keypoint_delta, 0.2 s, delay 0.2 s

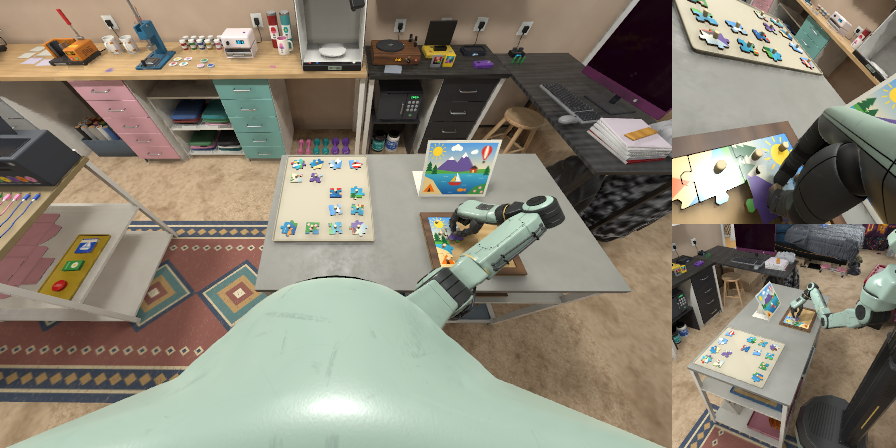R 433 703 421, 0 100 0, -59 0 80, 0, tips 20 43 148, 22 67 150, 8 54 76, -14 52 67. Base. Head 0 57. Camera 755, -1 84 54, 100 1 0

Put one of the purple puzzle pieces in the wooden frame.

R499502499501500501501500501t502512496i501490496m500499501r500500500 B500500500
